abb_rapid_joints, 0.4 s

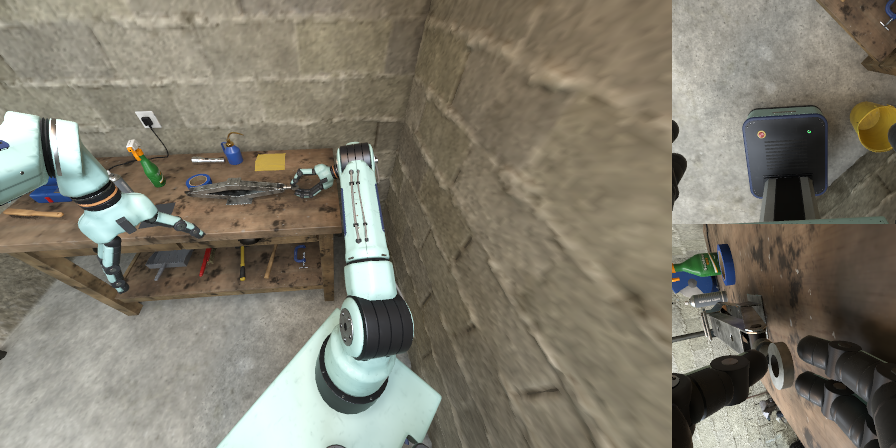R joints 36 55 -26 63 46 99 29, 684 -558 55, 65 65 -39, -41 -13 -90, 21, tips 0 -24 176, 15 19 179, -15 20 178. L joints -39 31 -7 85 -40 89 102, 532 -15 270, 0 0 -100, 0 -100 0, 152, tips 0 92 177, 15 -91 178, -15 -91 178. Torso joints 522. Camera 21 -59 725, 43 -50 -75, -76 -65 0
T_ROB_R: MoveAbsJ [36.4,54.7,-26.2,63.4,46.3,99.4,29.4], vmax, fine, tool0;
T_ROB_R: g_MoveTo 21.1;
T_ROB_R: Set_thumb [0.0,-23.9,176.4];
T_ROB_R: Set_index [15.2,19.2,178.6];
T_ROB_R: Set_middle [-15.2,20.1,178.4];
T_ROB_L: MoveAbsJ [-39.5,31.4,-6.9,85.4,-39.9,89.3,101.8], vmax, fine, tool0;
T_ROB_L: g_MoveTo 152.3;
T_ROB_L: Set_thumb [0.0,92.1,176.5];
T_ROB_L: Set_index [15.2,-90.6,178.0];
T_ROB_L: Set_middle [-15.2,-90.6,178.0];
Set_torso [521.8];

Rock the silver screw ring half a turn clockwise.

T_ROB_R: MoveAbsJ [36.9,54.4,-26.2,63.5,45.7,100.1,29.1], vmax, fine, tool0;
T_ROB_R: g_MoveTo 22.5;
T_ROB_R: Set_thumb [0.0,-24.0,177.1];
T_ROB_R: Set_index [15.2,22.1,178.6];
T_ROB_R: Set_middle [-15.2,22.2,178.4];
